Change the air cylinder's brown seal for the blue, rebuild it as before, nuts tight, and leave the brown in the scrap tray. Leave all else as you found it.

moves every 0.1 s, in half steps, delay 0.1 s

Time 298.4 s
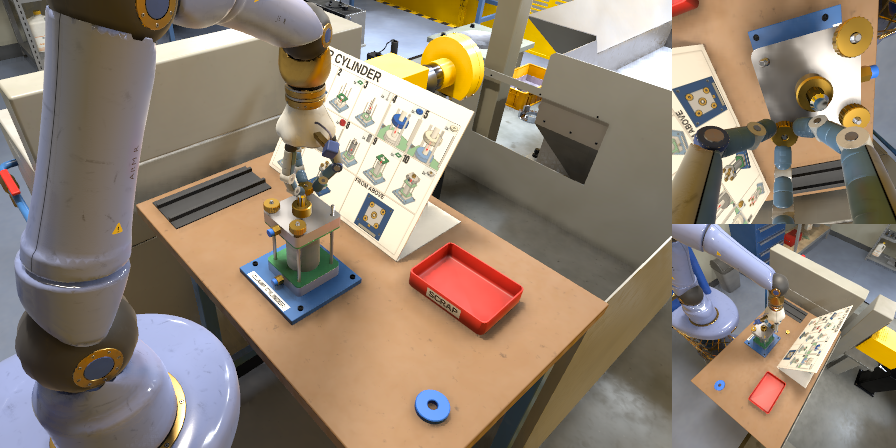C539 R492620417500600500400500506022t500482645i516510646m483509646e458528349

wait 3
Rt500511494i483490490m519492489
Rt500504498i493496497m508497497
Rt500499500i501500500m499500500
Rt500499500i501500500m499501500
R500500500t500499500i502500500m499501500
Rt500498500i502501500m499501500
Rt500497500i503502500m498502500
Rt500497500
Rm498502500
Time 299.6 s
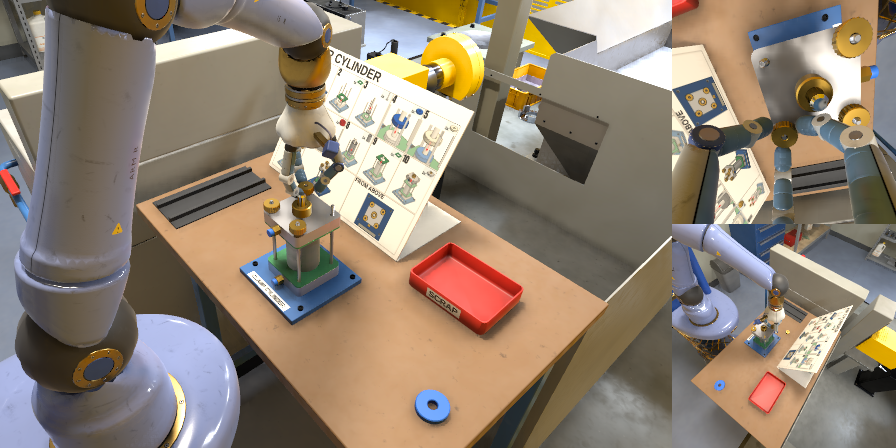C539 R492620417500600500400500506030t500478645i520512646m479511646e458528349

Rt500497501i502501500
R500498500500504500500t500497501m499501500
R500498500500536500500m499501500
R502498500500572500500
R502498500500590500500
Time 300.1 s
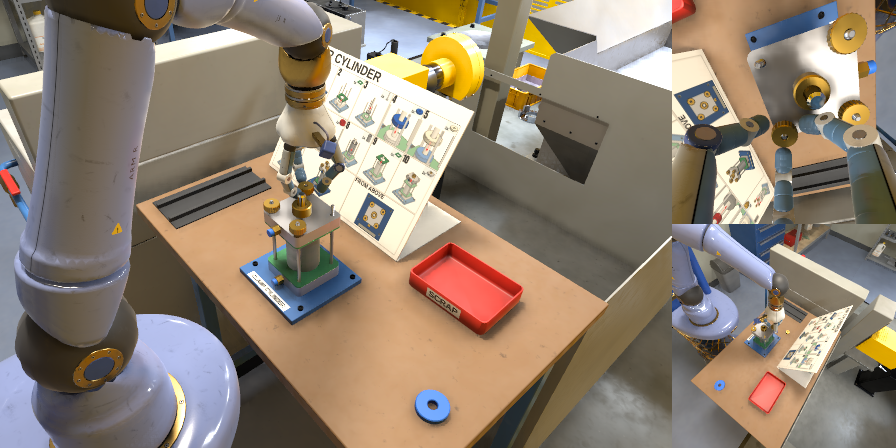C539 R492620417500600500403500525034t500475646i522512646m478512647e458528350

R500500500500594500500
R500500500500594500500t500499500
R500500500500586500500
R500500500500554500500
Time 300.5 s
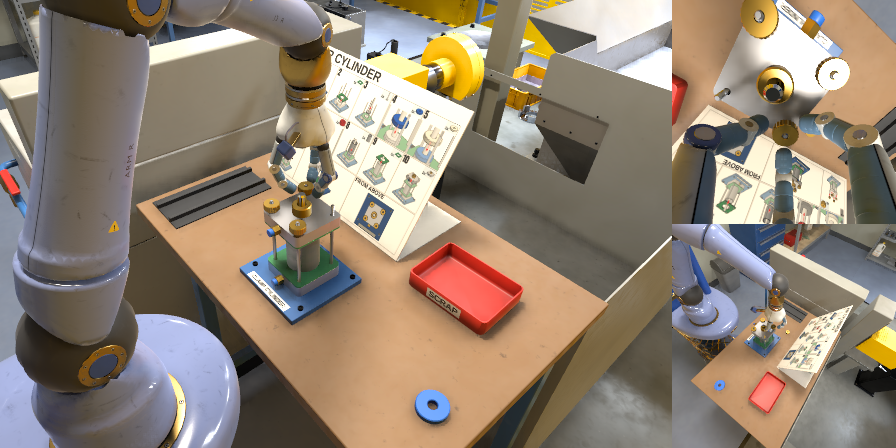C539 R492620417500600500443500582035t500474646i522512646m478512647e456528351

hold
R500500500500504500500
R500500500500500500500
Rt500501500i499500500m502499500
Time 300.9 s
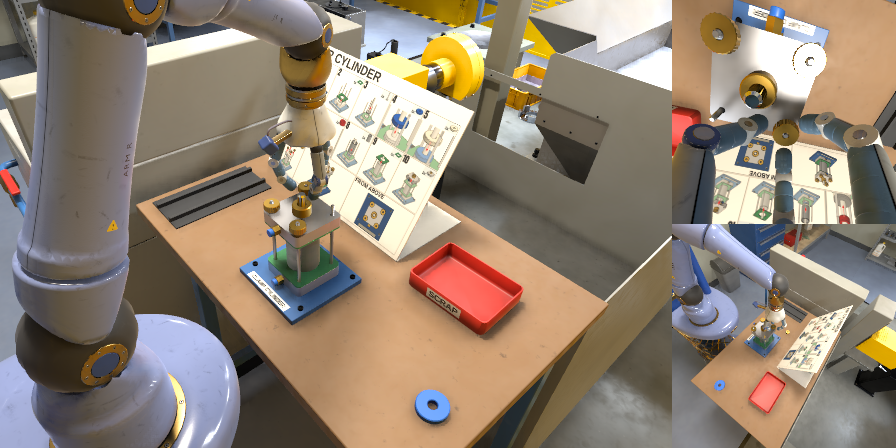C539 R492620417500600500457500590035t500474646i522512646m478512647e456528351

Rt500504500i497498500m504498500
Rm504498500
Rt500504500i497498500m504498500
Rt500504500i496498500
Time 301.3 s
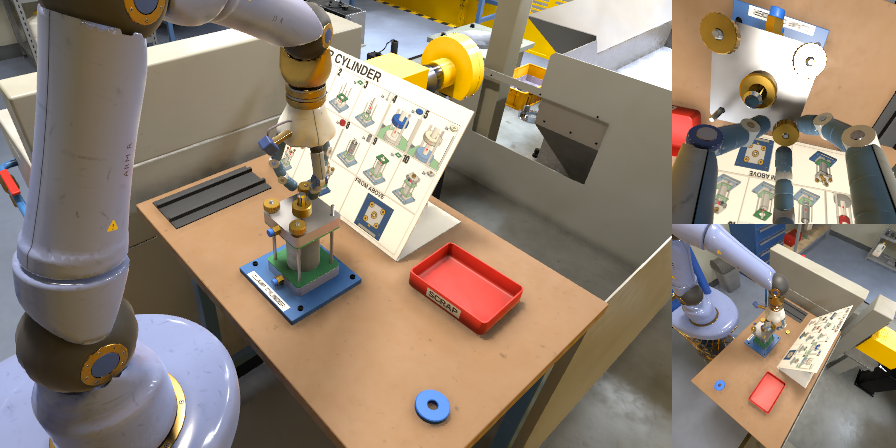C539 R492620417500600500456500590029t500478646i520511646m481511647e456528351

Rt500508497i490494496m511494495
Rt500519490i475486485m525486484
Rt500523486i469483477m530483477
R500498498500496500500t500515492i477487485m523488485
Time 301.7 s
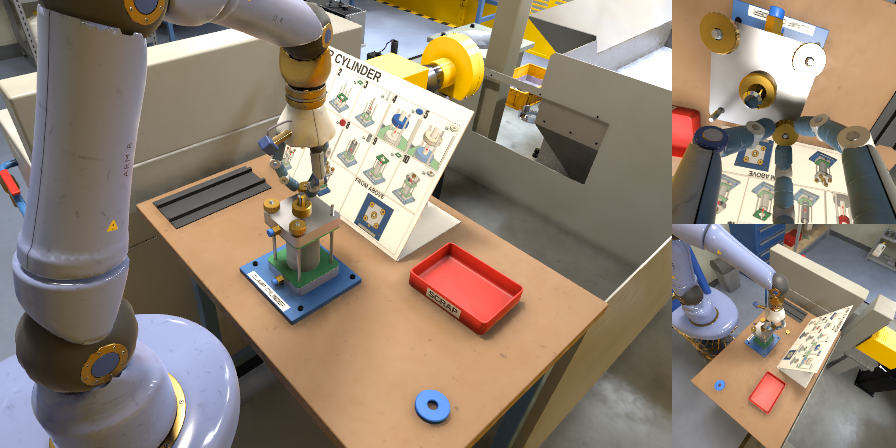C539 R492620417500600500456500590020t500483645i517509646m484508645e456528351

R500498498500466500500t500511495i481490489m519491490
R500496498500430500500t500513494i479489488m521490488
R500496498500410500500t500516492i475487484m525488484
R500498498500406500500t500519490i473485481m527486481
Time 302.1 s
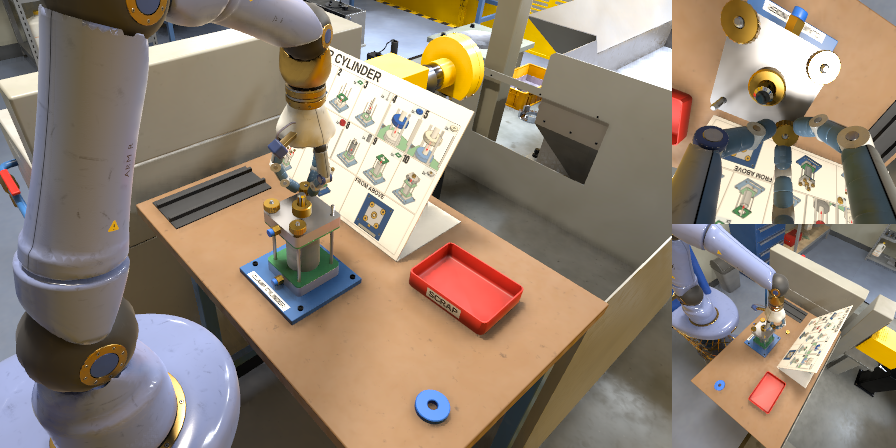C539 R492620417500600500428500569020t500483645i517509645m484508645e457528350

R500498498500408500500t500520488i471484479m529485478
R500496498500414500500t500519489i472485480m529486480
R500498498500446500500t500516491i472486481
R502502498500480500500i476489484m526488483
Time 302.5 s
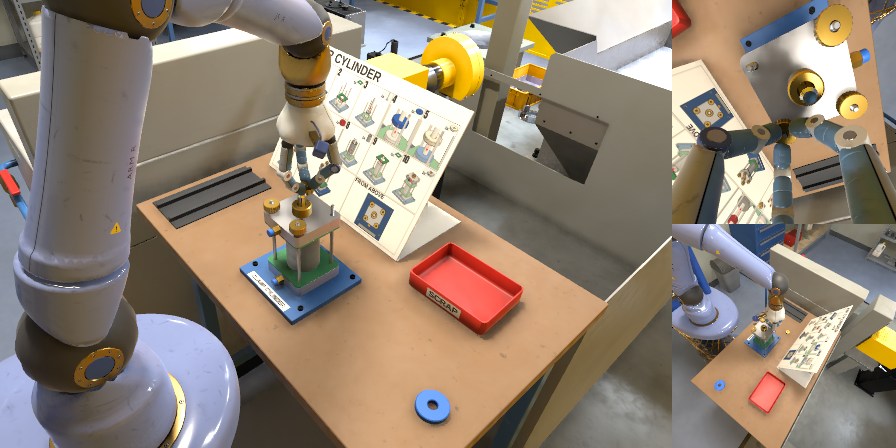C539 R492619417500600500401500511013t500488642i515505644m485506644e458528349

hold
Rt500511494i477490485m525488484
R500500500500500500500
hold
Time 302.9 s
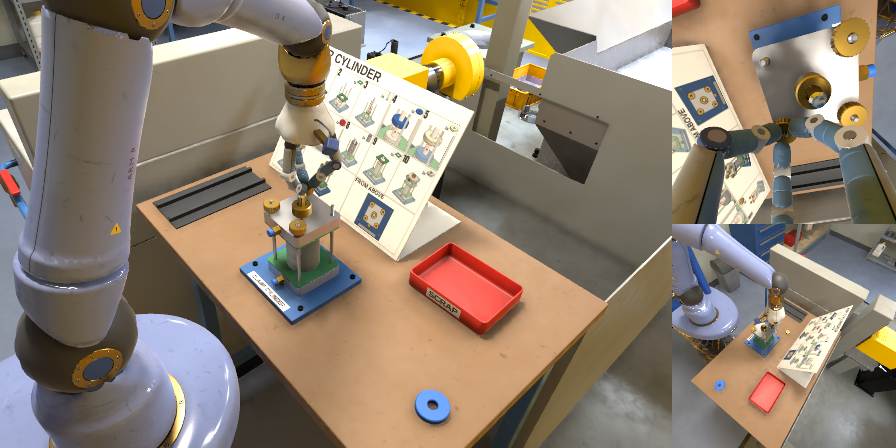C539 R492619417500600500400500506013t500488642i515505644m485506645e458527349

hold
hold
R500500500
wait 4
Rt500509494i480492487m521490486
Rt500500499i490498495m510497494
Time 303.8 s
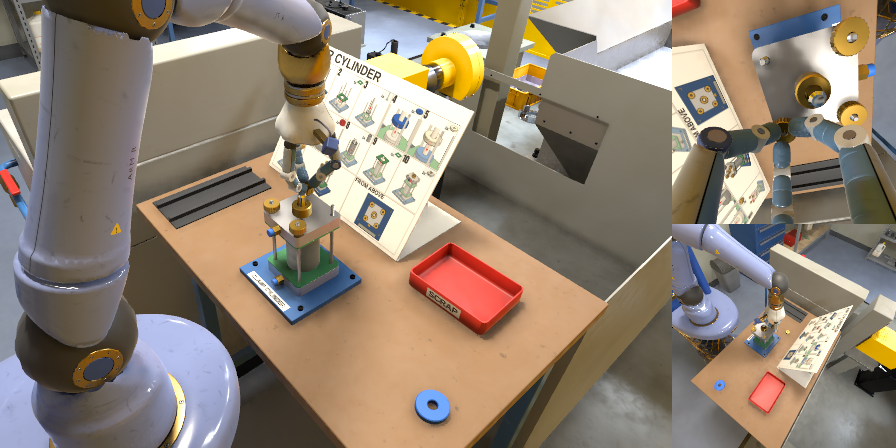C539 R492619417500600500400500506013t500488642i515505644m486506645e458527349

Rt500490503i503505501m497505500
Rt500486504i508508503m491508502
Rt500485505i509510503m490509503
Rt500492502i507506502
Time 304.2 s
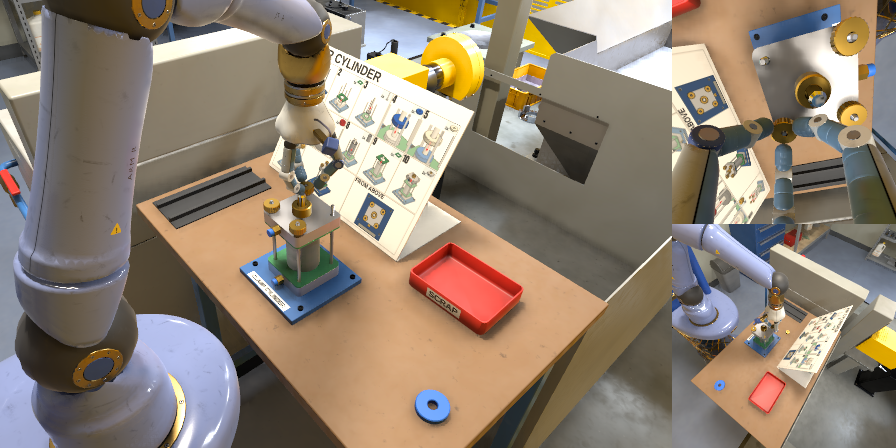C539 R492619417500600500400500506032t500475646i521511646m479512646e458528349

Rt500498501i502502501m497502501
Rt500501500
R500500500500508500500
R500504498500524500500m501499500
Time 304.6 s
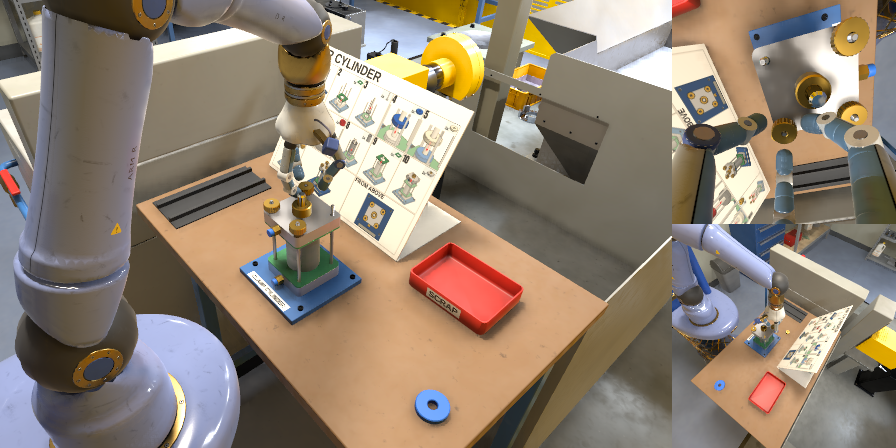C539 R492619417500600500400500508038t500473647i523514647m476514647e458528349

R502504498500534500500
R502502500500534500500
R500502500500534500500
R500502500500534500500
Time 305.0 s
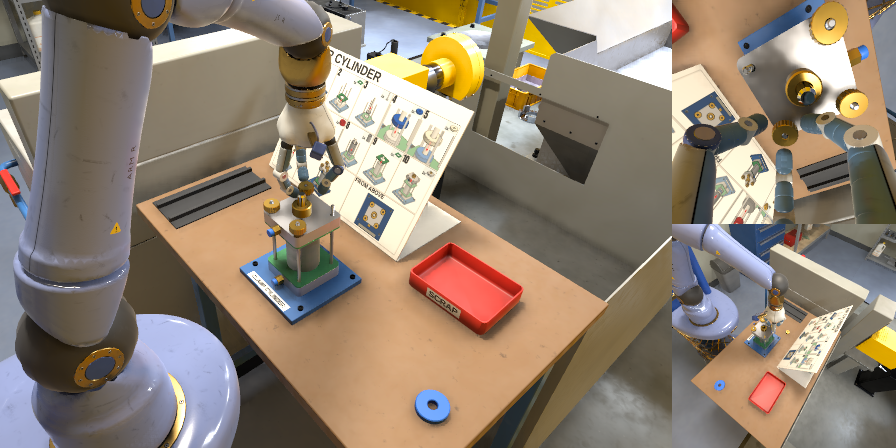C539 R492620417500600500406500534037t500473647i523514647m477513647e458528350

R500500500500534500500
R500502500500534500500
R500502500500534500500
R500502500500534500500
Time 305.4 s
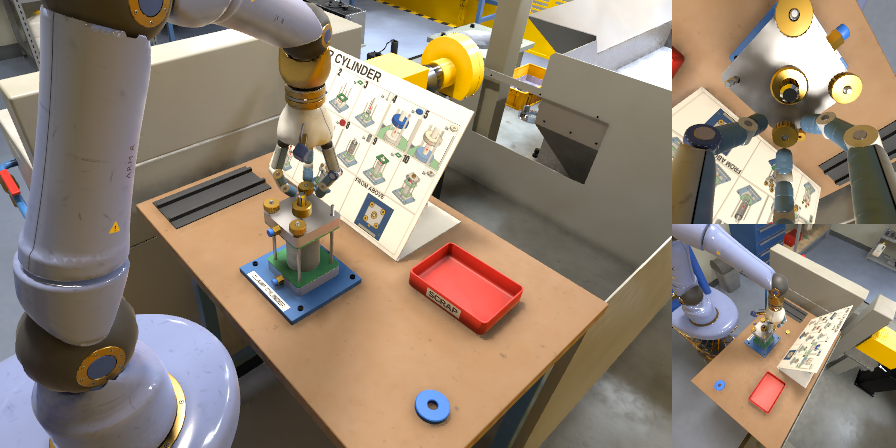C539 R492621417500600500418500557037t500473647i523514647m477513647e457528350

R500500500500534500500
R500500500500534500500
R500502500500534500500
R500502500500532500500
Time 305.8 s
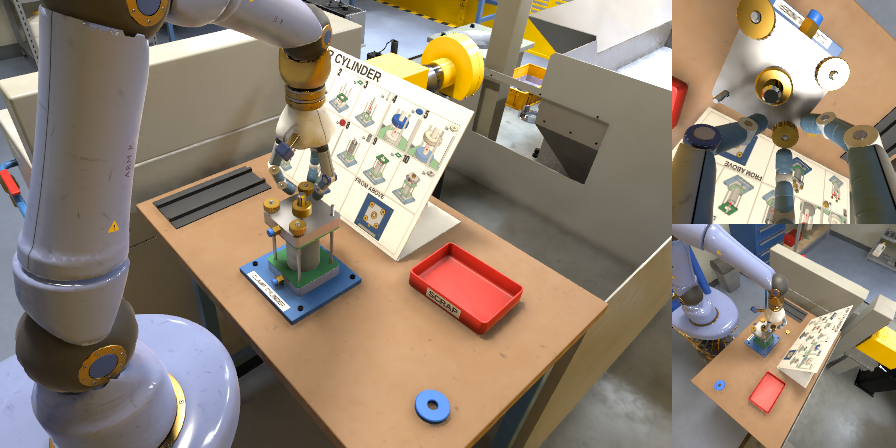C539 R492621417500600500436500577037t500473647i523514647m477513647e457528350

R500502500500532500500
R500502498500534500500
R500502498500526500500
R500500500500512500500
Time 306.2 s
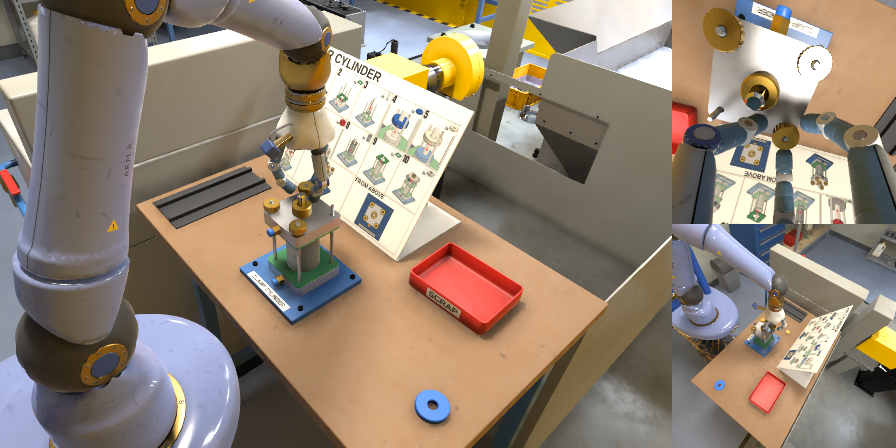C539 R492621417500600500455500589037t500473647i523514647m477513647e456528351

hold
hold
Rt500504500i497498500m502498500
Rt500506500i495497500m504497500
Rt500506500m504497500
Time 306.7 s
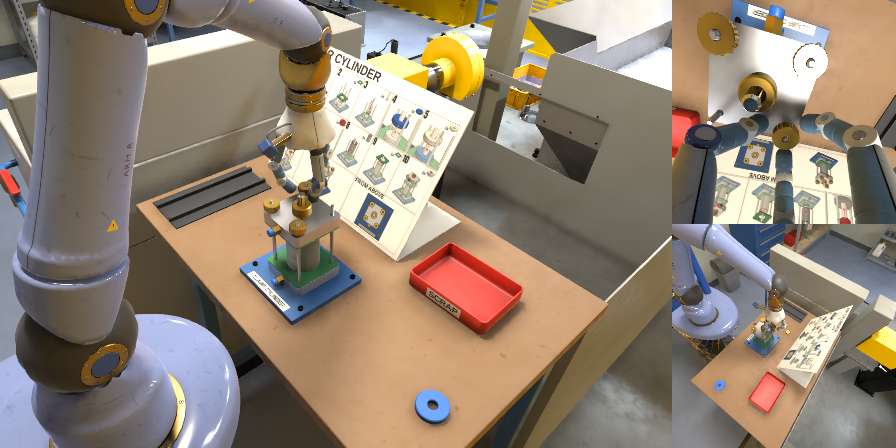C539 R492621417500600500456500590032t500477647i521512647m479512647e456528351

Rt500504500i496497500m505498500
Rt500509496i489493495m511494495
Rt500518491i478487487m522488487
R500498498500494500500t500499500i499500500m501500500
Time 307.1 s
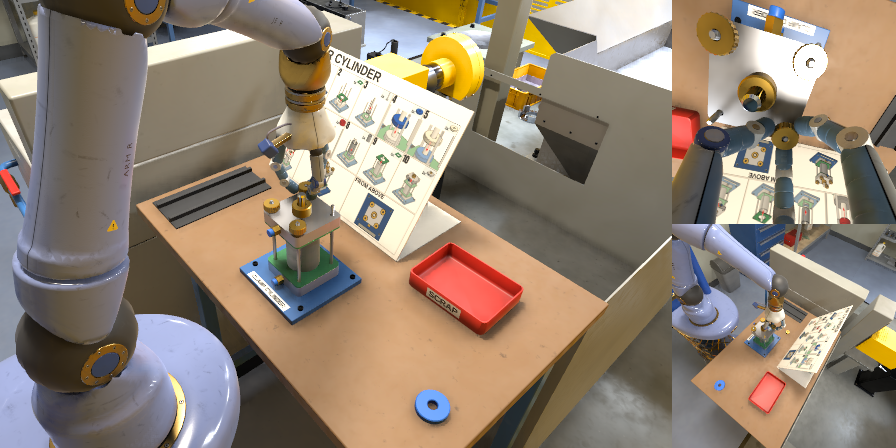C539 R492621417500600500456500590021t500482646i517509646m484509646e456528351

R500498500500462500500t500498501m500500501
R500498500500426500500t500502500i495498498m504498499
R500498500500410500500t500508496i488493494m511494494
R498498500500406500500t500511495i486492492m514492492
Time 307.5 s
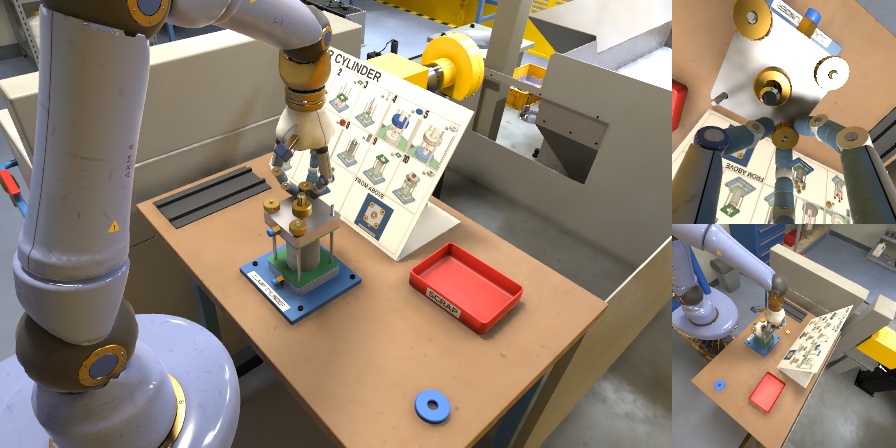C539 R492621417500600500421500561022t500482646i517509647m483510646e457528350

R500496500500408500500t500508497i489494495m511494495
R500496500500418500500t500507497i489494495
R500498500500450500500t500509496i488494494m512493494
R500498500500482500500t500508496m511493494
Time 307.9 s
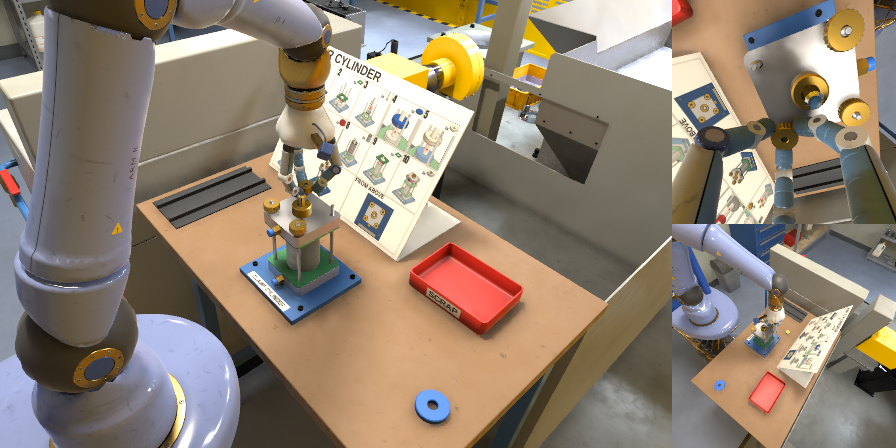C539 R492621417500600500400500508021t500482646i517509646m483510646e458528349

Rt500507497i490495495m510494495
hold
Rt500508497i489494495m511494495
R500496500
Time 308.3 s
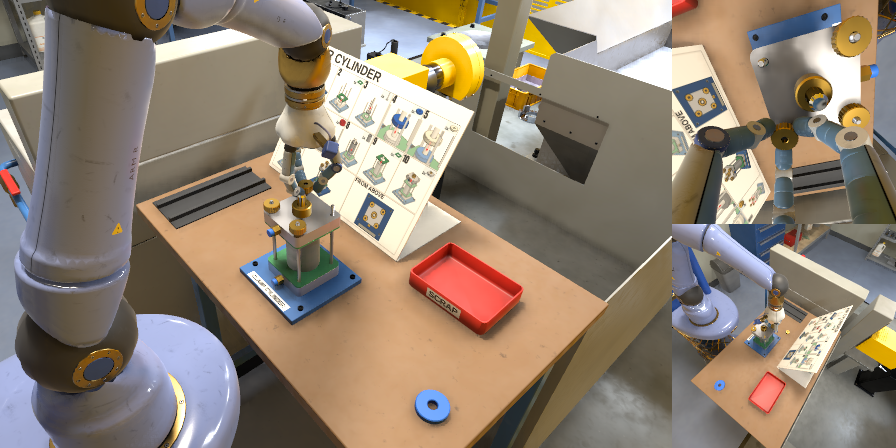C539 R492620417500600500400500507021t500482646i517509646m483509646e458528349

R500490500
R500486500
R500482498t500506497i491495496m509495496
R500480498i492496496m508495496
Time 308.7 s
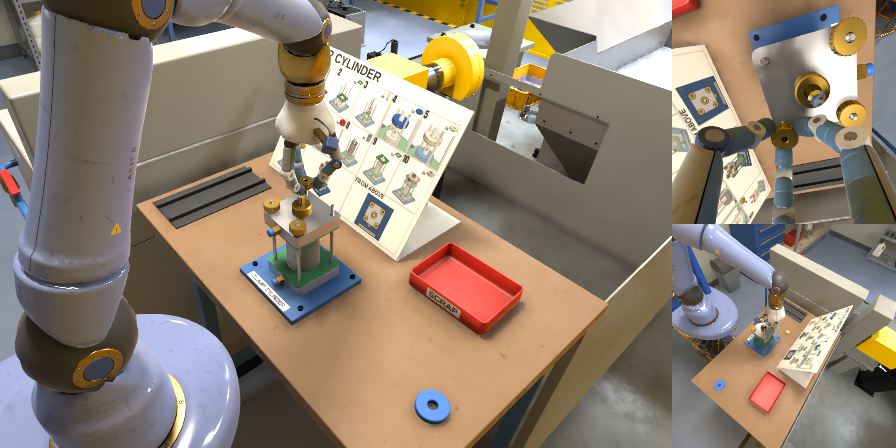C539 R492618417500600500400500507022t500482646i517509646m483510646e458527349

R502476498t500505497
R500474500t500506497
R498472504500502500500t500508497i489494495m511494495
R491476507500510500500t500512495i485492492m515491492
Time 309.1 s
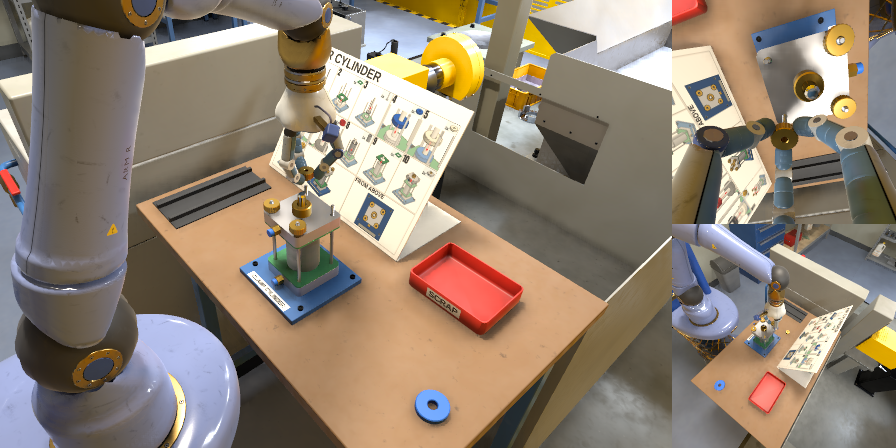C539 R492612417500600500400500507022t500482646i517509646m483509646e456527348

R487480511500518500500t500513494i484491491m517491490
R482486514500526500500t500511495i484492492m516491491
R478492518500530500500t500510495i486493493m514492492
R476496522500530502500m513492493
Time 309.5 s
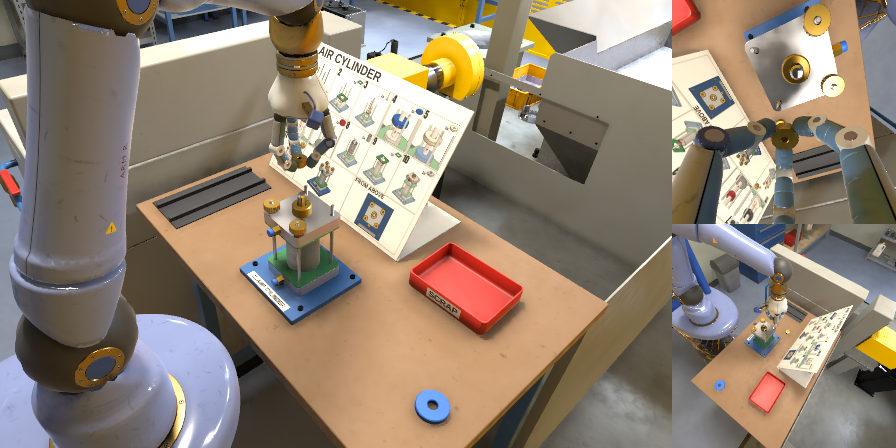C539 R488609420501600500403501525021t500482646i517508646m484509646e455527348

R473498525500532502500
R473498525500532500500
R473498525500534500500
R471500525500534500500
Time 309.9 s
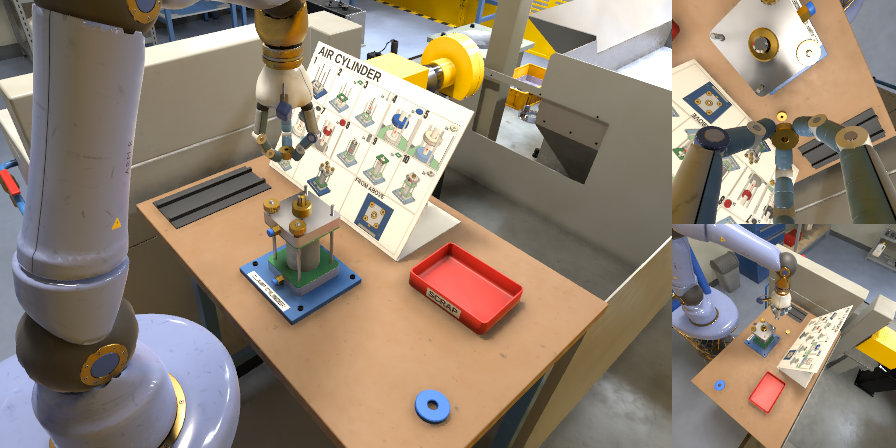C539 R482609426500600500413500549021t500482646i517508646m484509646e455528352

R469504525502534500500i485493492m514491492
R469508523502536500500
R472514521500536500500
R474522521500536500500
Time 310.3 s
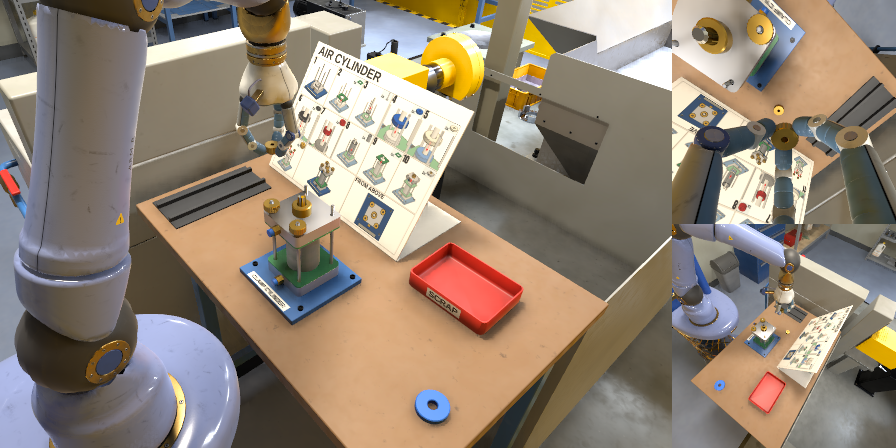C539 R475611431500600500429500570021t500482646i517508646m483509646e454529355

R478528518500536502500
R485532512502536502500t500512495i484493492m516491492
R491536509502538500500
R496538504500538500500
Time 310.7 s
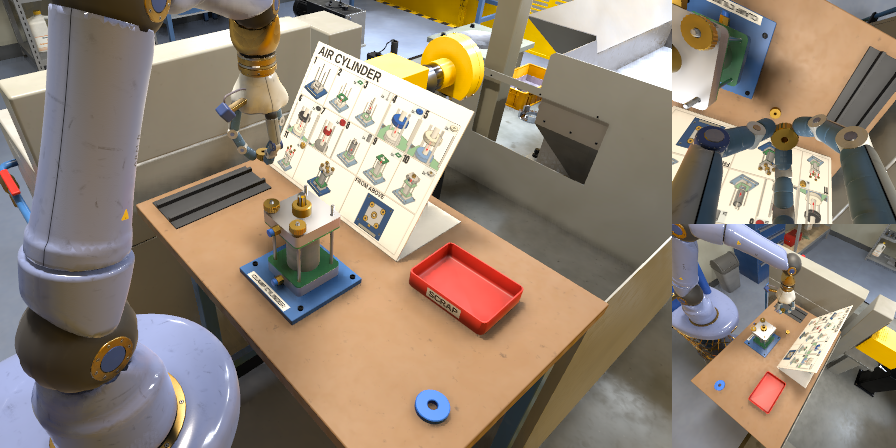C539 R471618435500600500452500588021t500483646i516509646m483509646e454530359

R500540500500536500500t500511495i485492493m515492492
R502540500500536500500t500509496i487493494m514492493
R502540500500536500500t500508496i488494494m513493493
R502540500502536500500t500507497i489495495m511493494
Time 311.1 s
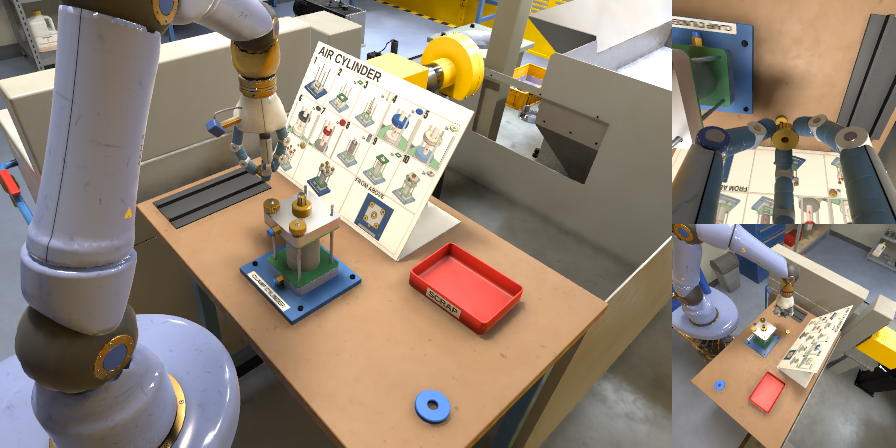C539 R472627435500600500478500598021t500483646i517509646m483509646e455532363

R500538498502536500500m511494494
R500538498500534500500t500507497i490495496m510494495
R500538500500532500500
R498536502500520500500
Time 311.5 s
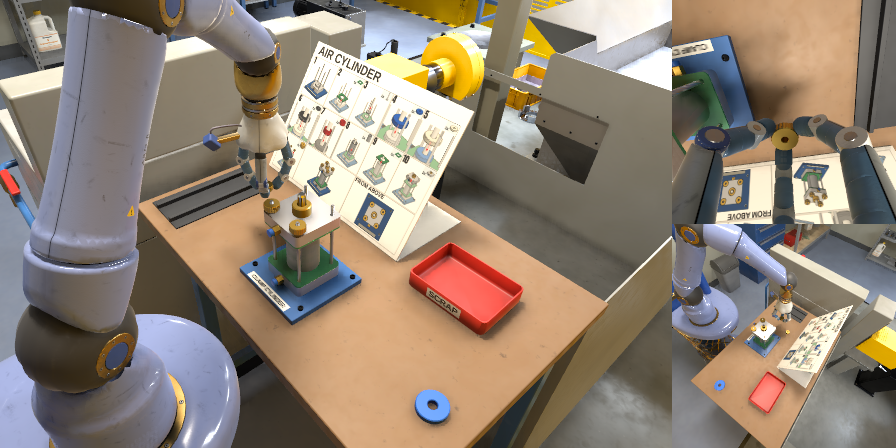C539 R472636435500600500504500600021t500482646i517509647m483509646e455533366

R498532502
R498532500t500506497i490496495m509495495
R498532498i491496496m509495496
R500530498
